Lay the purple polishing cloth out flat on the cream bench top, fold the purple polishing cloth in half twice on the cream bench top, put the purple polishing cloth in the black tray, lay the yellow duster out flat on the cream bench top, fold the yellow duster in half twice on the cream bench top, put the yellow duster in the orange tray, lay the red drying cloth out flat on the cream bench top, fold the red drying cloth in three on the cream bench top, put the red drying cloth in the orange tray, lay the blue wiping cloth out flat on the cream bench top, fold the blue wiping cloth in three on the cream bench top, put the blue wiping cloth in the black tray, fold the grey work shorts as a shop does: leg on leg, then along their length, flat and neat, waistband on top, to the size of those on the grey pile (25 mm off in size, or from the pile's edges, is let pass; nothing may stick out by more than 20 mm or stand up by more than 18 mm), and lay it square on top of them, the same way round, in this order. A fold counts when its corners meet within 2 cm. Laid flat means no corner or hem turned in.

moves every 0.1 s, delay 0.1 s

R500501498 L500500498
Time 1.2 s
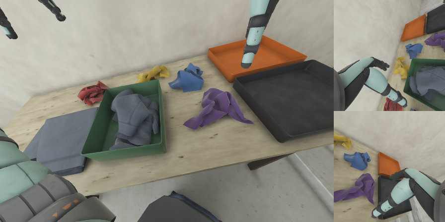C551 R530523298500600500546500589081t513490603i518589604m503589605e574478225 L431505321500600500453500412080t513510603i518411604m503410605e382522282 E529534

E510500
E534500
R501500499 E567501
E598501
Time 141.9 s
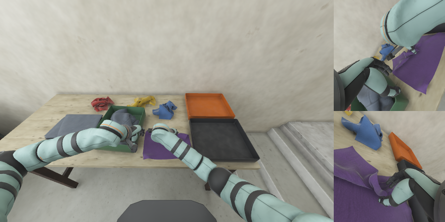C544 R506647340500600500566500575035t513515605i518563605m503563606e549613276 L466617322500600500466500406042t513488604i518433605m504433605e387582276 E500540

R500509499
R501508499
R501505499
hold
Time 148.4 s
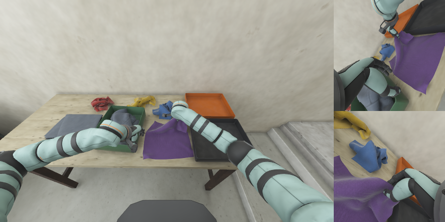C544 R518634368501600499520501598000t513536602i517546604m503546604e567596293 L466617322500600500466500406042t513488604i518433605m504433605e387582276 E500540

R503510512500490501500
R503512511500491501500
R503512510501491501500
R503512510501491500500
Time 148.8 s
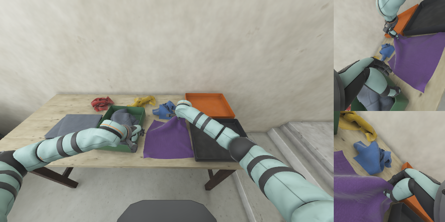C544 R519639375500600499503501600000t513536602i517546604m503546604e568593296 L466617322500600500466500406042t513488604i518433605m504433605e387582276 E500540

R502512511500492500500
R501511510500493501500m500499500
R501511508501494501500
R501511505501496500500
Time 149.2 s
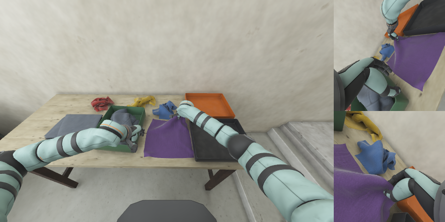C544 R520644379500600499493501600000t513536602i517546604m503546604e566591297 L466617322499600500466500406042t513488604i518433605m504433605e387582276 E500540

R499510501t501504499i500497499
R498510500
R499510500
R499508499i500496499
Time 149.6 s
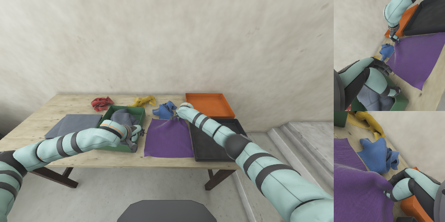C544 R519648380500600499491501600000t513536602i518546604m503546604e564591297 L466617322499600500466500406042t513488604i518433605m504433605e387582276 E500540

R499506499
R500504499
hold
Rm500499500
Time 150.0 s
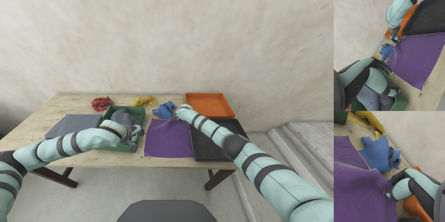C544 R519650380500600499491501600000t513536602i518546604m503546604e562592297 L466617322500600500466500406042t513488604i518433605m504433605e387582276 E500540

hold
L501501500t500503500i500497500m500497500
L502504507500499500500t500509500i500492500m500492500
L503508514500498500500t500514500i500487500m500487500
L504512522500497500500t500517500i500484500m500484500
L506515529500496500500t500515499i500486499m500485500
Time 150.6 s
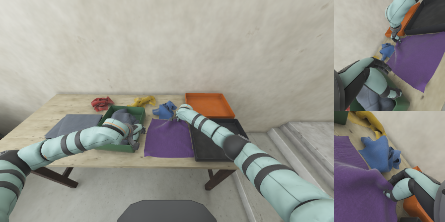C544 R519650380500600499491501600000t513536602i518546604m503545604e562592297 L467619325500600500468500405058t512496605i518425605m504425605e389583278 E500540

L507516532500496500500
L507517532501496500500
L506518532501495500500
L505518532501495500500
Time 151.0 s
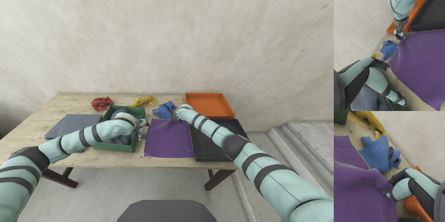C544 R519650380500600499491501600000t513536602i518546604m503545604e562592297 L469626339499600499474499404080t512510603i518411604m504411605e397587282 E500540

L505516533501495500500
L506516533501496500500
L506516529501497500500e520500512
L505517524501497500500
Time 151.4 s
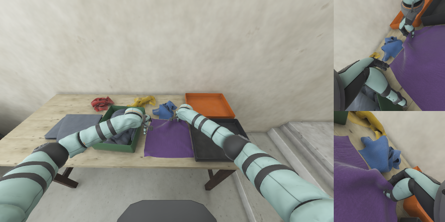C544 R519650380500600499491501600000t513536602i518546604m503545604e562592297 L471633354499600499480499402080t512510603i518411604m504410605e406590288 E500540

L504518519
L504520515
L504520513
L504519512
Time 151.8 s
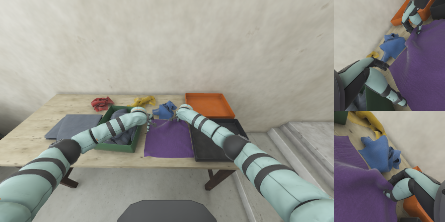C544 R519651380500600499491501600000t513536602i518546604m503545604e562592297 L473641363499600499483499401080t512510603i518411604m504410605e414591291 E500540

L503516507
L502513501
L501512499
L500511499
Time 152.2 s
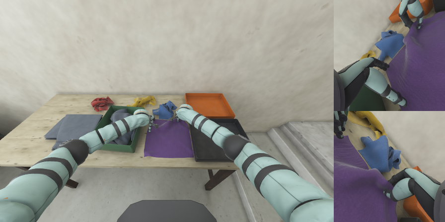C544 R519651380500600499491501600000t513536602i518546604m503545604e562592297 L475649367499600499483499401080t512510603i518411604m504410605e419593292 E500540

L500509499
L500507499
L500504500
hold
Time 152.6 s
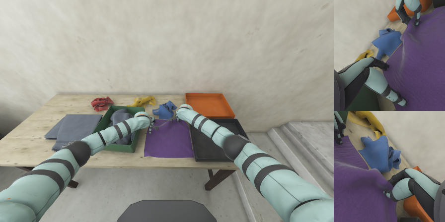C544 R519651380500600499491501600000t513536602i518546604m503545604e562592297 L475652367500600500483500401080t512510603i518411604m504410605e420594291 E500540

L500501499
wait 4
L500502499m499500500
hold
hold
Rt501504499 Lm500500501
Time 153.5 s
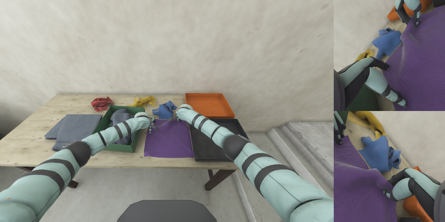C544 R519651380500600499491501600000t513536602i518546604m503545604e562592297 L475653367500600500483500401080t512510603i518411604m503410605e420594291 E500540

Rt501497501i500503500m500505501
Rt500485502i500513501m500514501
Rt500478502i500518501m500516501
Ri500515500m500515500
Ri500508500
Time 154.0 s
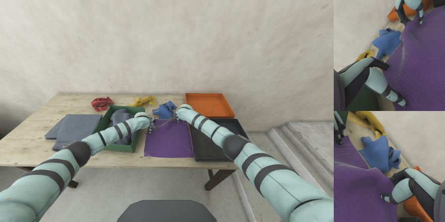C544 R519651380500600499491501600031t513518604i518562605m503561605e562592297 L475653367500600500483500401080t512511603i518411604m503410606e420594291 E500540

hold
Rt500498500
Lm500501500
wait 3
Lm499500500
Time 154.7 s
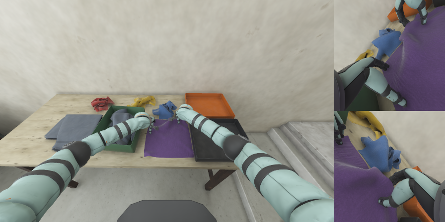C544 R519650380500600499491501600039t512513604i518565605m503566605e562592297 L475653367500600500483500401080t512511603i518411604m503410605e420594291 E500540

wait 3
L499501499
L497502498
L495502498
L494501497
L494501497m500502501
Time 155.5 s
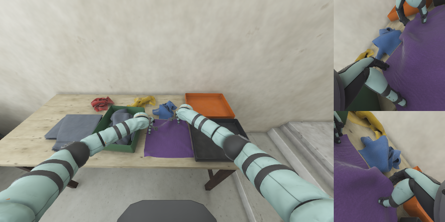C544 R519651380500600499491501600039t512513604i518565605m503566605e562592297 L473653367499600500483500401080t512511603i518411604m503409605e419594291 E500540

L495502497
L495502497
L494501497m500503501
L494502497
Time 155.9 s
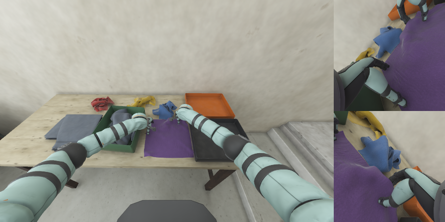C544 R519651380500600499491501600039t512513604i518565605m503566605e562592297 L471653366499600500483500401080t512511603i518411604m503409605e417595290 E500540

L495502498499500499500m500503501
L496502498
L496502498
Lm499504500
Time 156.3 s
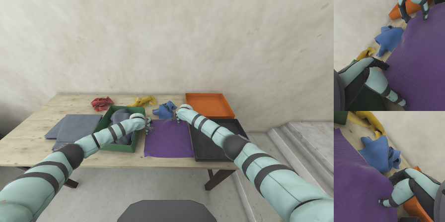C544 R519651380500600499491501600039t512513604i518565605m503566605e562592297 L469653365500600500483500402080t512511603i518411604m504409605e415595289 E500540

hold
hold
L500501499
R500497500 L500499499
R500493501 L500495499
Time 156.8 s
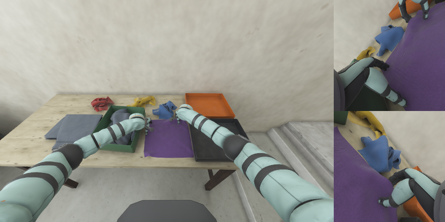C544 R519651380500600499491501600039t512513604i518565605m503566605e562592297 L469653365500600500483500402080t512511603i518411604m503411605e414595289 E500540

R501490502 L500491499m500500501
R500487501 L501488499m500498500
R500485501 L500487499500499501500
R500485502 L500487499
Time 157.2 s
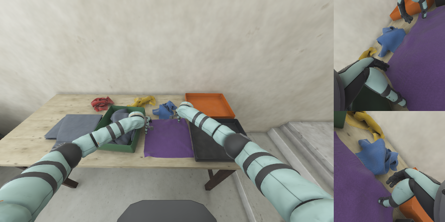C544 R519646381500600500491501600039t512513604i518565605m503566605e563591297 L469649365500600500483500401080t512511603i518411604m503412606e413593289 E500540

R500485501e504491505 L500487499
R501485497 L500486497500499500500
R504481485 L500483490500497500500
R510478473500502500500 L501480483500496500500
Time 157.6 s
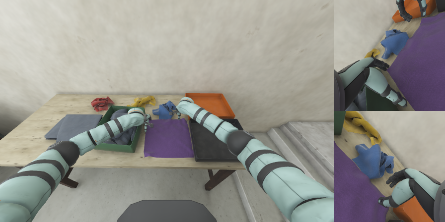C544 R519639381500600500491500600039t512513604i518565605m503566605e566588299 L469643364500600500484500401080t512511603i518411604m503411605e412591289 E500540

R512479468499503500500 L501478479500495500500
R513481469499503500500 L500477478500494500500
R513481470499503500500 L499477478500494500500
R512481469499503500500 L499478479499494500500
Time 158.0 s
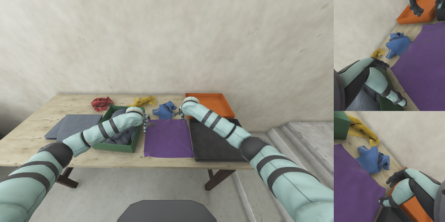C544 R524629369500600500494500600039t512513604i518565605m503566605e579592294 L469633356500600500492500400080t512511603i518411604m503411605e407591288 E500540

R512481467499503500500 L499479479499494501500e493493501
R511482465 L500481477499495501500
R508488463499501499500 L500486473
R506494461499501499500e516503488 L500491469
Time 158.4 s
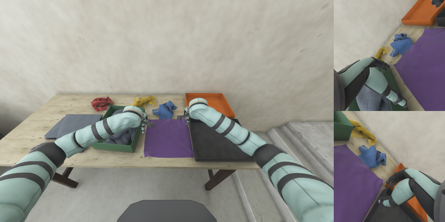C544 R529620355500600500498500600039t512513604i518565605m503566605e588594288 L468623347500600500500500400080t512511603i518411604m503411605e403588287 E500540

R505496461 L500493468
R504498461 L500493468
R505498461 L499493468
R505497461 L499494468
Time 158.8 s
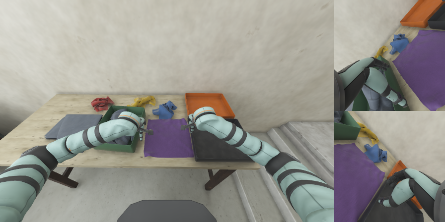C544 R531618338500600500499500600039t512513604i518565605m503566605e595596282 L468619334500600500501500400080t512511603i518411604m503411605e399589284 E500540

R505497460 L499495467
R505497461 L499495467
R504497468 L500496473
R502498477 L500497481
